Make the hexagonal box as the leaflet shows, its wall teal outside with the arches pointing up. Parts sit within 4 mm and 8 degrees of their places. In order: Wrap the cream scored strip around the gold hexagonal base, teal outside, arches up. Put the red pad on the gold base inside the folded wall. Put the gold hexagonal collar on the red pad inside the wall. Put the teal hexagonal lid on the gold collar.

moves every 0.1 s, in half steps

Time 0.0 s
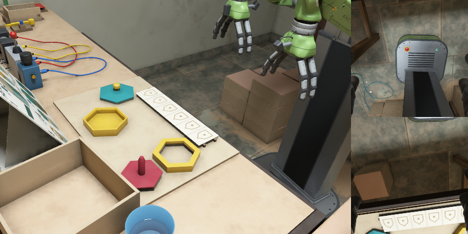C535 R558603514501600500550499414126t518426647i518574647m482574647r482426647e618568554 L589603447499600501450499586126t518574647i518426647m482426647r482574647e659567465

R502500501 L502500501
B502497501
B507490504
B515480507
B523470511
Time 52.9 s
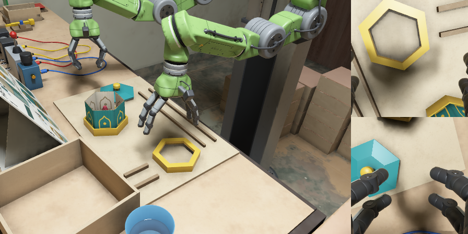C535 R435621492506598483406500467048t518468647i518532647m482532647r482468646e494586540 L509628421496600492412493453126t518573647i518426646m482426646r482574646e572580470

L552570473516460494500t500502499e511520481
L529570486511472495500e505518486
L515556496507484497500
L506532502
L503514502
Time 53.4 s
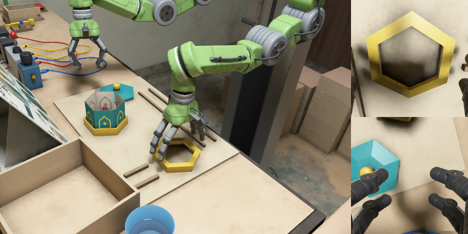C535 R435621492506598483406500467048t518468647i518532647m482532647r482468646e494586540 L514642418500600499422499437126t518574646i518426646m482426646r482574646e574584467

hold
hold
hold
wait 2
R502498501 L501498503
L499498502
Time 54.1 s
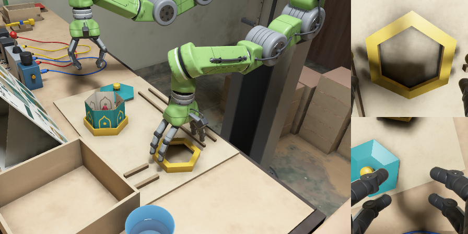C535 R435621492506598483406500467048t518468647i518532647m482532647r482468646e494586540 L514642418500600499422499437126t518574646i518426646m482426646r482574646e574585468

hold
hold
hold
L501506503
L501514503
L501524503500502500500
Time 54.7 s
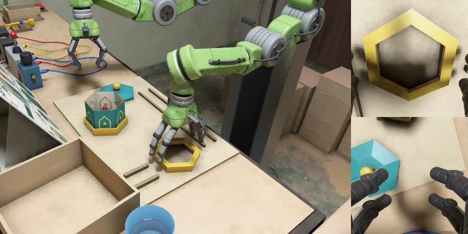C535 R435621492506598483406500467048t518468647i518532647m482532647r482468646e494586540 L514644419500600499422499437126t518574646i518426646m482426646r482574646e574585467

L499530502
L499528502
L501522503t500496500i500503500m500504500r500497500
L502512501t500490500i500509500m500509500r500491500
L502506501t500488500i500512500m500512500r500488500
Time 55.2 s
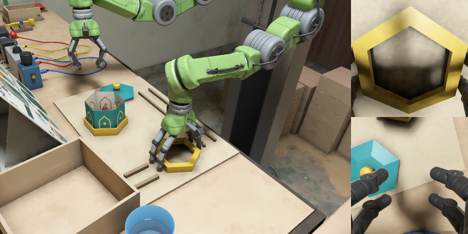C535 R435621492506598483406500467048t518468647i518532647m482532647r482468646e494586540 L513650419500600499421499438120t518567646i518431647m482432647r482568647e573588468

L502500501499500502500t500496502i500507502m500506502r500493502
L502500501t500484504i500526505m500526505r500475505
Lt500469504i500547503m500548503r500454503
L502502501t500462501i500558498m500558498r500444498
Li500557498r500444498
L502502501
hold
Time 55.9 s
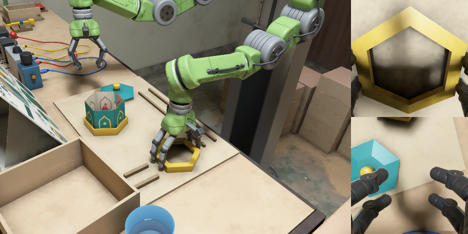C535 R435621492506598483406500467048t518468647i518532647m482532647r482468646e494586540 L513650419499600499421499438115t518565648i518434647m482434647r482565648e574588468

hold
L502486501
L502464501
L496430502500508500500
L489406509500516500500
L466396523500530500500
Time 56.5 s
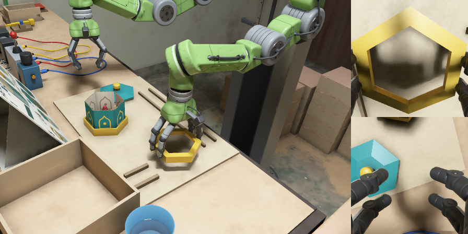C535 R435621491506598483406500467048t518468647i518532647m482532647r482468646e494586540 L512638419499600499418498442115t518565648i518434647m482434647r482565648e573583468

L445404535500544500500
L423428547501554498500
L411454553501556498500
L401478561500556500500
L398492566499556502500
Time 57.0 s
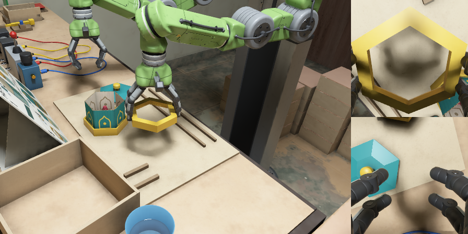C535 R435621491506598483406500467048t518468647i518532647m482532647r482468646e494586540 L492622431500600499401499483115t518565648i518434647m482434647r482565648e559572468

L395498569501558503500
L396498568501556503500
L400500563501552503500
L407502556501544503500
L423508547501530503500
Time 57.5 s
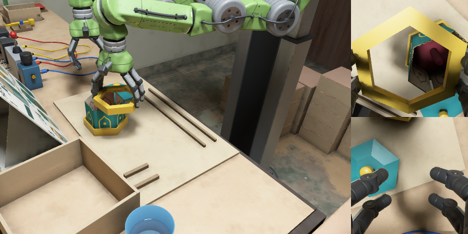C535 R435621492506598483406500467048t518468647i518532647m482532647r482468646e494586540 L466623447500600500405500530115t518565648i518434647m482434647r482565648e539563471

Re497496498 L442510536499514504500e450488510
L464510524499504504500
L483508515
L495504504
hold
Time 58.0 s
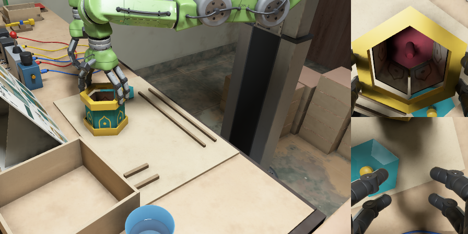C535 R435621492506598483406500467048t518468647i518532647m482532647r482468646e495586540 L456625453499600500407499536115t518565648i518434647m482434647r482565648e531560473

L503498499
hold
hold
L503500499500502500500
L503504499
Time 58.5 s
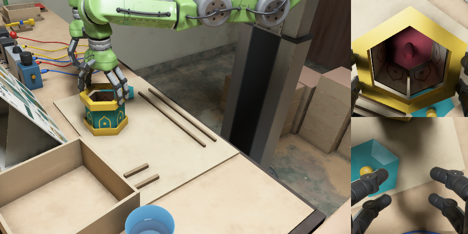C535 R435621492506598483406500467048t518468647i518532647m482532647r482468646e495586540 L456626453499600500407499537115t518565648i518434647m482434647r482565648e531560473

L504508501
L504508501
L503508499
L503510499
L504512501
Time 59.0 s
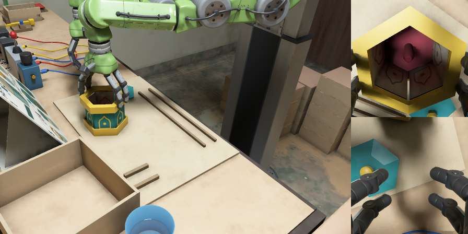C535 R435621492506598483406500467048t518468647i518532647m482532647r482468646e495586540 L456628453499600500407499537115t518565648i518434647m482434647r482565648e531561473

L506512499
L506510499
L503506499
L503504499
L503502499
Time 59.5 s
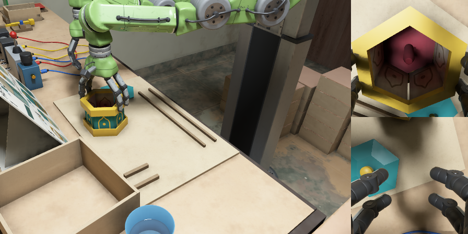C535 R435621492506598483406500467048t518468647i518532647m482532647r482468646e495586540 L456631453499600500407499537115t518565648i518434647m482434647r482565648e531562473

L504502501
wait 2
L504500501t500478502i500535503m500535503r500466503
L504498501t500496501i500506502m500506502r500494502
L504496501t500501500i500499500m500499500r500501500
R506498502499500502500 L504492501t500501500i500499500m500499500r500501500
R519500503496500499500 L504488501t500501500i500499500m500499500r500501500
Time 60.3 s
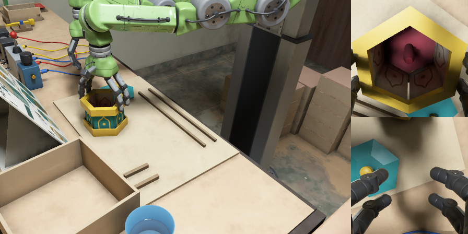C535 R435621492506598483406500467048t518468647i518532647m482532647r482468646e495586540 L456630453499600500407499537120t518568647i518431647m482432647r482568647e531562473

R539504507492500497500 L504482501t500502501i500498501m500498501r500502501
R570518511486500495500 L504470501t500507500i500496500m500496500r500504500
R592532514482500495500 L504462501m500496500r500504500
R591550515483500493500 L506462499t500504499r500503499
R572558512486500493500 L509468497
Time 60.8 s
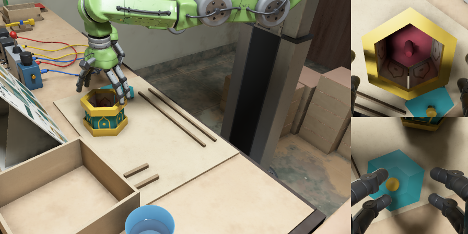C535 R452627494508595471406498467048t518468647i518532647m482532647r482468646e508598548 L456623453498600500407499537126t518575647i518427647m482427647r482573647e532560473

R542552506490500493500 L520472485t500499500i500499500
R519534501 L533476472
R506516499498500499500 L550486459r500501500
L563496449
L571504444
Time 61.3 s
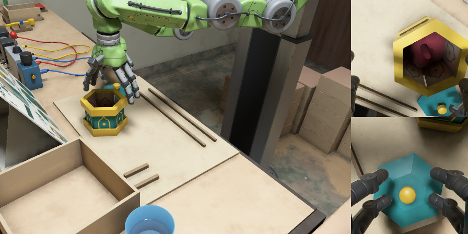C535 R457636495511594467406500467048t518468647i518532647m482532647r482468646e514603552 L465619445498600500407498537126t518574647i518426647m482426647r482574647e539562470

L571506444
L571508444
L571508442
L570506443
L563506449
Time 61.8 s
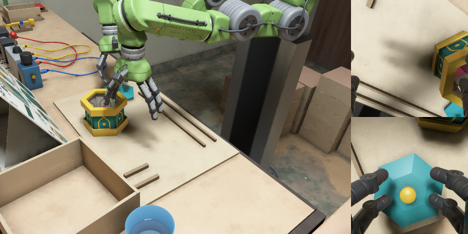C535 R457635495511594467406500467048t518468647i518532647m482532647r482468646e513603552 L482621431498600500407498537126t518574647i518426647m482426647r482574647e552568465

L549504463
L533500476
L517498490
L507500497
hold
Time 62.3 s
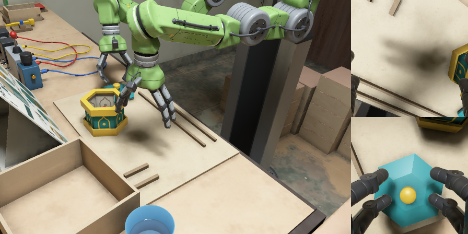C535 R457635495511594467406500467048t518468647i518532647m482532647r482468646e513603552 L490621425498600500407499537126t518574647i518426647m482426647r482574647e556569464

hold
R503504502t500503500i500497500m500497500r500503500
R505512503t500505500i500495500m500495500r500505500
R507524504t500505500m500495500
R504530505t500505500i500495500m500495500r500505500
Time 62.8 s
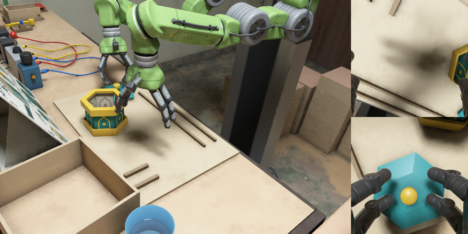C535 R457638495511594467406500467041t518472647i518529647m482528647r482472646e514604552 L490622425499600500407499537126t518574647i518426647m482426647r482574647e556569464

R505528503t500504499i500495499m500494499r500505499
R502520501t500511497i500485496m500485496r500515496
R502512501t500504500i500496500m500496500r500504500
R501506503t500503501i500497501m500497501r500502501
Rt500501502i500500502m500504502r500496502
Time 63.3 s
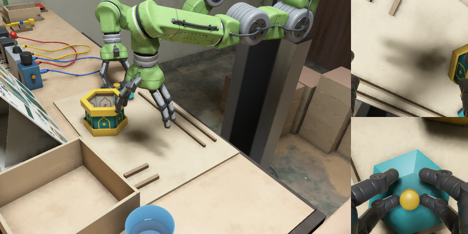C535 R458643496511594467406500467024t518480646i518520646m482520646r482479646e516606553 L490622425499600500407499537126t518574647i518426647m482426647r482574647e556569464

R502502501t500504501i500497501r500497501
Rt500505500i500496500
R502500501t500506500i500495500
Rt500506500i500495500
R502498501t500505500i500495500
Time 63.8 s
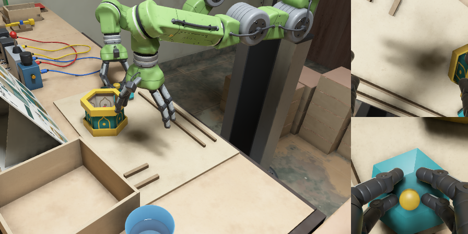C535 R458644496511594467406500467012t518487647i518515647m482523647r482477647e516606553 L490622425499600500407499537126t518574647i518426647m482426647r482574647e556569464

Ri500495500
Rt500510495i500486494m500483495r500516495
Rt500501500i500498500m500497500r500502500
Rm500496501r500504501
Rt500506498i500491497m500488496r500512497
